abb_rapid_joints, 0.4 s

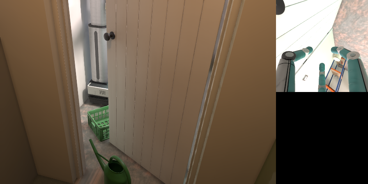R joints 58 20 65 -2 -47 -106, 415 -590 1052, 35 -59 -73, 70 68 -22, 58, tips 0 -37 147, 31 18 147, -32 19 147. Torso joints 751. Camera 750 -2188 1435, -19 84 -50, 97 25 5
MoveAbsJ [57.8,19.9,65.1,-1.8,-46.7,-106.5], vmax, fine, tool0;
g_MoveTo 57.6;
Set_thumb [0.0,-37.2,146.9];
Set_index [31.5,18.5,146.9];
Set_middle [-31.6,18.5,146.9];
Set_torso [750.9];

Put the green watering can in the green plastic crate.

MoveAbsJ [64.4,3.5,47.4,-8.6,-45.7,-104.7], vmax, fine, tool0;
g_MoveTo 57.9;
Set_thumb [0.0,-37.0,146.9];
Set_index [31.8,18.7,146.9];
Set_middle [-31.9,18.8,146.9];
